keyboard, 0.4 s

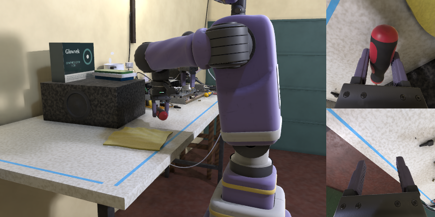R 103 161 1177, 0 100 0, -53 0 85, 50. L -9 252 1026, 0 100 0, -97 0 -25, 35. Camera 298, 0 22 98, 100 0 0

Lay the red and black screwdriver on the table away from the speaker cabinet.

L> a4 r4 s15 x9
